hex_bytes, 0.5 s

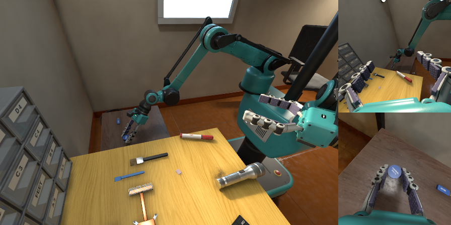R -201 633 550, -50 77 -38, -61 0 80, 36. L 237 238 332, -74 10 67, 68 7 73, 116. Camera 1228, 3 64 77, 100 -4 0

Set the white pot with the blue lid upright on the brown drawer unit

7E480281E8008008006AA800800800800800800000
